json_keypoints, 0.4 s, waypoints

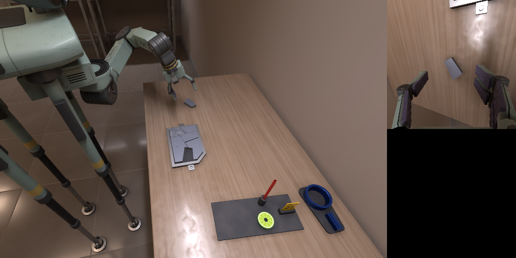R 566 -109 96, 36 -12 -93, -85 37 -38, 90. Base. Camera 181 -772 650, 38 57 -72, 84 -54 2
{"arm": {"points": [522.6, -94.2, 206.7, 612.1, -128.7, 116.1, 518.9, -88.5, 75.0]}, "base": [0.0, 0.0, 0.000]}

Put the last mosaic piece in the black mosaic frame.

{"arm": {"points": [525.7, -81.8, 207.9, 615.3, -114.6, 116.8, 522.2, -73.6, 76.3]}, "base": [0.0, -0.2, 0.000]}
